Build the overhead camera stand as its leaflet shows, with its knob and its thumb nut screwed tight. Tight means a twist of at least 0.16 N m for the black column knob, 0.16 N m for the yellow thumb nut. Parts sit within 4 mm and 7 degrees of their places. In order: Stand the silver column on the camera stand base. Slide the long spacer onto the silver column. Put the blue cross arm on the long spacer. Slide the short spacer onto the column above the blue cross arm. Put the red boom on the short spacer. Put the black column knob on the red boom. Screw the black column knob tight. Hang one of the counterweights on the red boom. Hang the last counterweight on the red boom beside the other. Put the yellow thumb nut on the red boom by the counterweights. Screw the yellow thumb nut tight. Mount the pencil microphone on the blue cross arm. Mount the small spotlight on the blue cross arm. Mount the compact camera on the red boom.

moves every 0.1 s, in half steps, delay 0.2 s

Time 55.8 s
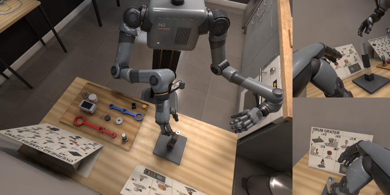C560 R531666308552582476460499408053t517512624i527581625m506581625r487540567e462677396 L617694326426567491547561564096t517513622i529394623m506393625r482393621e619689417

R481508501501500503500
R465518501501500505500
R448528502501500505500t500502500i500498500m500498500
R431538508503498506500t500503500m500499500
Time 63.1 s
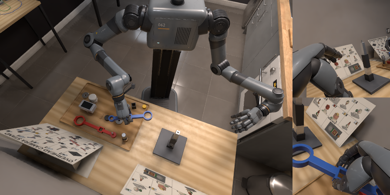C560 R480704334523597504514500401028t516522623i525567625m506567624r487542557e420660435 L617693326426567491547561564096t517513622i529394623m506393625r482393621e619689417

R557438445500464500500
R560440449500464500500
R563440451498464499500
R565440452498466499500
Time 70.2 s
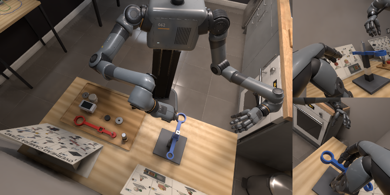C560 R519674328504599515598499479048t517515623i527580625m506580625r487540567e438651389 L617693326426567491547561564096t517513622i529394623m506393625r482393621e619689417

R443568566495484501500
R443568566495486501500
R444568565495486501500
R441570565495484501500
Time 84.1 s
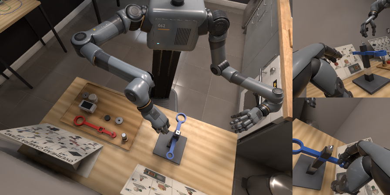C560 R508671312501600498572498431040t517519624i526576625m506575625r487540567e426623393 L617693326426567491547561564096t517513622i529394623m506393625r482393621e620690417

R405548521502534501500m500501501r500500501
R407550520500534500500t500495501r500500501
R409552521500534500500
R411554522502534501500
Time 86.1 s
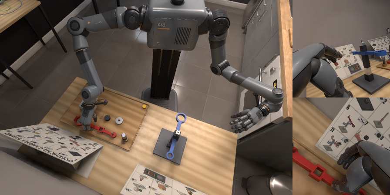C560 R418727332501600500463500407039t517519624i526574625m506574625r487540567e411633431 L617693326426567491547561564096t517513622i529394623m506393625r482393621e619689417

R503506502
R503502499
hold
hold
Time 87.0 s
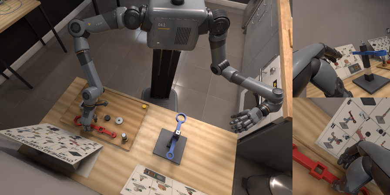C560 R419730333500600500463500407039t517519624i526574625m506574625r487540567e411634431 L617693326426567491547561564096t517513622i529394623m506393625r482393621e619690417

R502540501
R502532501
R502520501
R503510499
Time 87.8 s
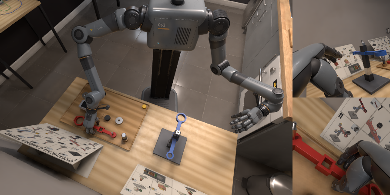C560 R419740333500600500462500407039t517519624i526574625m506574625r487540567e413642429 L617693326426567491547561564096t517513622i529394623m506393625r482393621e619689417

Rt500506500i499494500
Rt500505500i499494500m500494500
Rt500504500i499494500m500494500
Rt500504500i499494500m500494500
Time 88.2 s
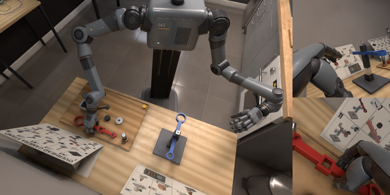C560 R419740333500600500462500407024t517526624i525567625m506567625r487540567e413642429 L617693326426567491547561564096t517513622i529394623m506393625r482393621e619689417

Rt500504500i499494500m500494500
Rt500505500i499494500m500494500
Rt500500499i499493500m500494500
Rt500507498i500496498m500497498
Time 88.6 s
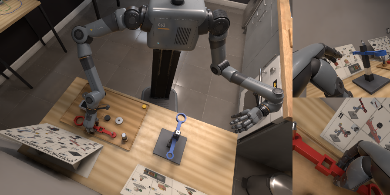C560 R419740333500600500462500407015t517529624i525561625m506561625r487540567e413642429 L617693326426567491547561564096t517513622i529394623m506393625r482393621e619689417

Rt502518494i499492496m500493495r500500497
Rt503529490i499488495m500490494
Rt503530489i499487495m500488494r500500497
Ri499486494r500500497
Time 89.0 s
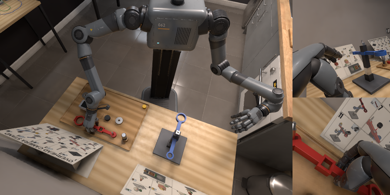C560 R419740333500600500462500407012t517531623i525560625m506560624r487540564e413642429 L617693326426567491547561564096t517513622i529394623m506393625r482393621e619689417

R500498500t504528489r500500497
Rr500500497
R500496500m500487494r500500497
R502492501
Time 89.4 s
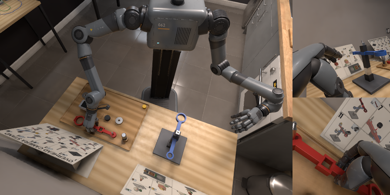C560 R419740333500600500462500407012t517531623i525560624m506560624r487540561e413642429 L617693326426567491547561564096t517513622i529394623m506393625r482393621e619689417

R502486501r500501498
R500470500
R498458499
R500460500r500501498
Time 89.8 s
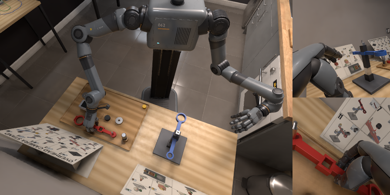C560 R419737333500600500462500407012t517531623i525560624m506560624r487541558e412640430 L617693326426567491547561564096t517513622i529394623m506393625r482393621e619689417

R502472501
R502486501
hold
hold
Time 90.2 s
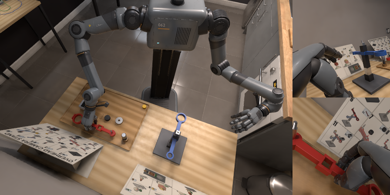C560 R419731333500600500462500407012t517531623i525560624m506560624r487542556e411636431 L617693326426567491547561564096t517513622i529394623m506393625r482393621e619689417

R504486500
R510472499
R519450495
R530430492
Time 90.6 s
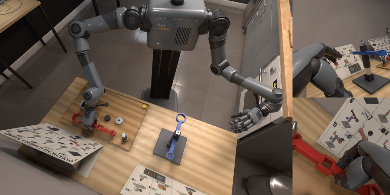C560 R420728333500600500462500407012t517531623i525560624m506560624r487542556e411634431 L617693326426567491547561564096t517513622i529394623m506393625r482393621e619689417

R542416487
R552412486502500501500
R558414487
R563420488
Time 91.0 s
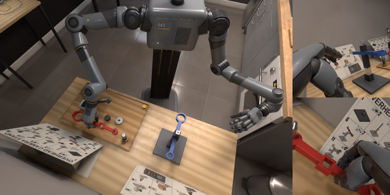C560 R430710330500600500462500407012t517531623i525560624m506560624r487542556e410626431 L617693326426567491547561564096t517513622i529394623m506393625r482393621e619689417

R571424485e503482483
R576428484e506488473
R579432483
R583436483
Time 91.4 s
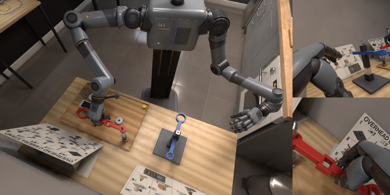C560 R443696327500600500462500407012t517531623i525560624m506560624r487542556e411622427 L617693326426567491547561564096t517513622i529394623m506393625r482393621e619690417

R586440483
R586440483
R587444481
R592448481
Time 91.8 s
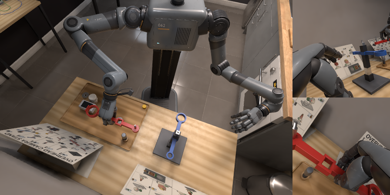C560 R462683324500600501462500407012t517531623i525560624m506560624r487542556e413626417 L617693326426567491547561564096t517513622i529394623m506393625r482393621e619690417

R591452479
R591452479e541514425
R591454479e549508422
R591460479e556504424
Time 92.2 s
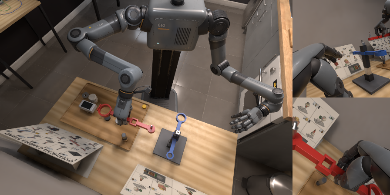C560 R481673319500600501462501407012t517531623i525560624m506560624r487542556e421630401 L617693326426567491547561564096t517513622i529394623m506393625r482393621e619690417

R595468479e561506427
R598472478e570502427
R600478479e577500431
R599482476e580496438
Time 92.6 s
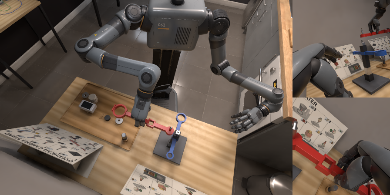C560 R505666314500600501462501407012t517531623i525560624m506560624r487542556e434631385 L617694326426567491547560564096t517513622i529394623m506393625r482393621e619689417

R597490480e579496447
R591498483
R570510487498502499500
R546518492
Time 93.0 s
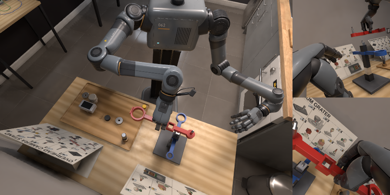C560 R525665309499600501462501407012t517531623i525560624m506560624r487542556e452631373 L617694326426567491547561564096t517513622i529394623m506393625r482393621e619689417

R523520497498500499500
R505516499
R497512501
R499506502
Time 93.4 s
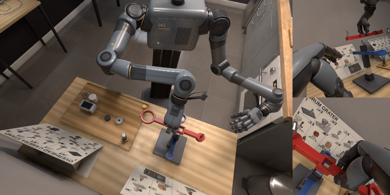C560 R530669308499600500462500408012t517531623i525560624m506560624r487542556e458633371 L617694326426567491547561564096t517513622i529394623m506393625r482393621e619689417

hold
hold
hold
hold
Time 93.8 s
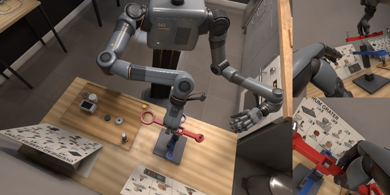C560 R530670309500600500462500408012t517531623i525560624m506560624r487542556e457634371 L617694326426567491547561564096t517513622i529394623m506393625r482393621e619689417

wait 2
R499498502t505528489r500501500
R496502502
R495506501
R495508501498500499500
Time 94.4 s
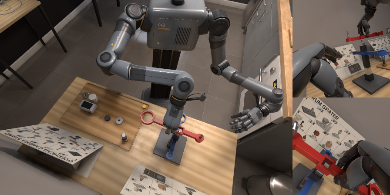C560 R529670309500600500462500408012t517531623i525560624m506560624r486543556e457634372 L617694326426567491547561564096t517513622i529394623m506393625r482393621e619689417

R496512502
R499516502
R500516500
R502512501
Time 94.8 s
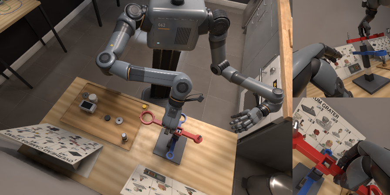C560 R529674309500600500462500408012t517531623i525560624m506560624r486543556e456636372 L617693326426567491547561564096t517513622i529394623m506393625r482393621e619689417

R501510503
R499508502
R499510502
R499510502
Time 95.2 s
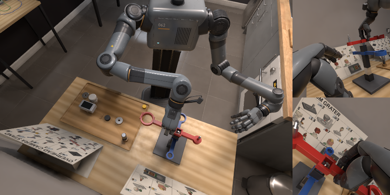C560 R529677309500600500462500408012t517531623i525560624m506560624r486543556e456637373 L617694326426567491547561564096t517513622i529394623m506393625r482393621e619689417

R499512502e497498501
R500510500
R500506500
R501504503
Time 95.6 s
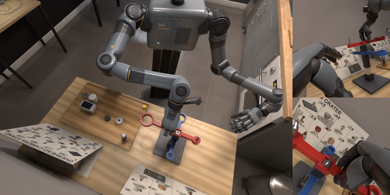C560 R529680309500600500462500408012t517531623i525560624m506560624r486543556e456637373 L617694326426567491547561564096t517513622i529394623m506393625r482393621e619689417

hold
hold
hold
R500502500t502515496i499493498m500494498
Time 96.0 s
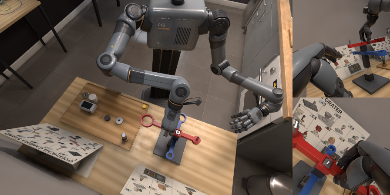C560 R529680309500600500462500408012t517531623i525560624m506560624r486543556e456638373 L617693326426567491547561564096t517513622i529394623m506393625r482393621e619689417

Rt500499500i500499500m500499500
Ri500501500m500501500
Rt500499500i500502500m500501500
R500500500t500499500i500502500m500502500
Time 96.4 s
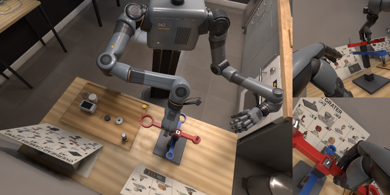C560 R529680309500600499462500408015t517529624i525561625m506561625r486543556e456638373 L617693326426567491547561564096t517513622i529394623m506393625r482393621e619689417

Rt500498500i500503500m500503500
Rt500496500i500505500m500507499r500499504
Rt500498500m500505500r500497506
Rm500503500r500497507
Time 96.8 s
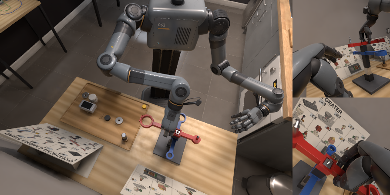C560 R529681309500600500462500408021t517527624i525565625m506565625r486543557e456638373 L617694326426567491547561564096t517513622i529394623m506393625r482393621e619689417

Rr500499505
R500496500t500496500i500505500m500504500r500500504
R500488500t500493500i501508500m500507500
R498472499r500500502
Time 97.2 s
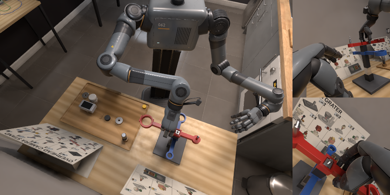C560 R529680309500600500462500408029t517524624i526570625m506570625r487540565e456638373 L617693326426567491547561564096t517513622i529394623m506393625r482393621e619689417

R497454498m500504500
R487440499500498500500
R471428497499496502500t500499500
R453432501500496500500t500496500i500504500m500504500e461466512
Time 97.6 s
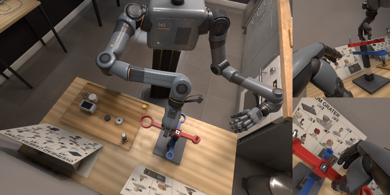C560 R527669309500600499463499407039t517519624i526575625m506575625r487540567e455634373 L617694326426567491547561564096t517513622i529394623m506393625r482393621e619689417

R434448506502494501500t500490500i501509500m500509500
R419472516502494501500t500490500i501509500m500509500
R408494523500494500500
R405518528500494500500
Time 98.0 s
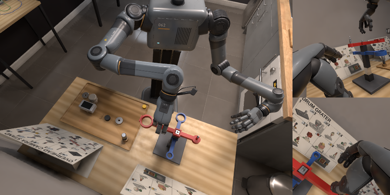C560 R512660310500600499467499406057t517510624i527584625m506584625r487540567e444629377 L617694326426567491547561564096t517513622i529394623m506393625r482393621e619689417

R406538531502494501500e420504574
R411552534502494501500e426500580
R416556534500494500500
R418560534500494500500
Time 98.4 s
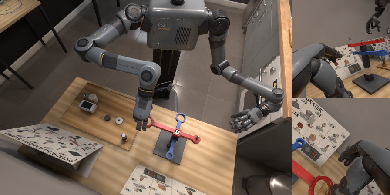C560 R492669317500600499471499404060t517508624i527585625m506585625r487540567e427630393 L617693326426567491547561564096t517513622i529394623m506393625r482393621e619689417

R422562531501494498500
R424564532503494499500
R425568533502494501500
R431572536500494500500
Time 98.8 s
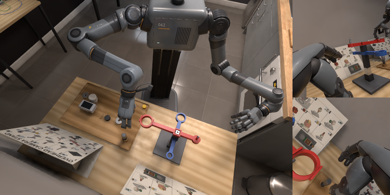C560 R476681323500600500475500403060t517508624i527585625m506585625r487540567e416629411 L617693326426567491547561564096t517513622i529394623m506393625r482393621e619689417

R431572539500494500500
R433572540500494500500
R431574539500494500500e489478551
R433576540500494500500e491482543
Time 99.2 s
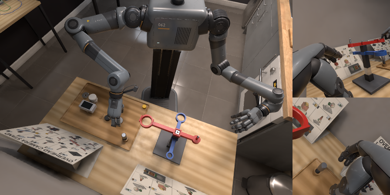C560 R460698333500600500481500402060t517508624i527585625m506585625r487540567e411626425 L617693326426567491547561564096t517513622i529394623m506393625r482393621e619689417

R434574543500496500500e496486539
R437574545500496500500
R442572545500494500500
R447568543501494498500
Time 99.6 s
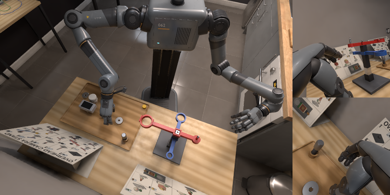C560 R447713340500600500484500401060t517508624i527585625m506585625r487540567e410623434 L617693326426567491547561564096t517513622i529394623m506393625r482393621e619689417

R458558536501496498500
R471546527500498500500
R484534516500498500500
R493522508
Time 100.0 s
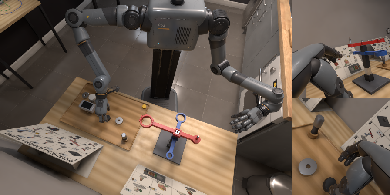C560 R437726348500600500488500401060t517508624i527585625m506585625r487540567e409625439 L617693326426567491547561564096t517513622i529394623m506393625r482393621e619689417

R497512501
hold
R500500500
hold
